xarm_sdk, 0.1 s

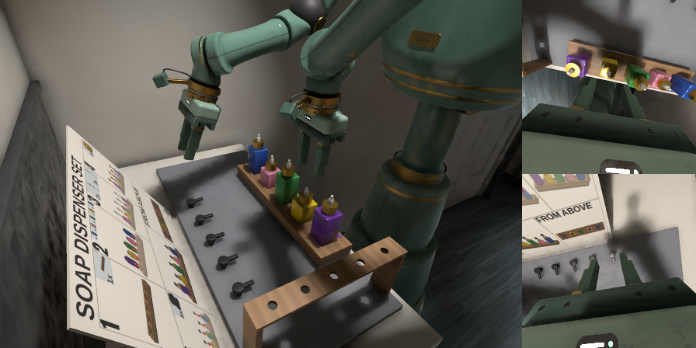R 541 -216 176, 35 0 -94, 0 -100 0, 38. L 334 -34 185, 0 0 -100, 0 -100 0, 45. Base. Camera 687 368 493, -42 -73 -54, -88 48 4
right.set_servo_cartesian([541.4, -216.3, 175.8, 179.8, -20.2, -0.2])
right.set_gripper_position(293)
left.set_servo_cartesian([333.5, -33.8, 185.4, -179.8, 0.0, 0.0])
left.set_gripper_position(348)
base.move(0.0, 0.0, 0.0)

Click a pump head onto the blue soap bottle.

right.set_servo_cartesian([541.5, -216.0, 159.9, 179.8, -20.2, -0.2])
left.set_servo_cartesian([333.7, -33.9, 185.8, -179.7, 0.0, 0.0])
base.move(0.2, 0.2, 0.0)
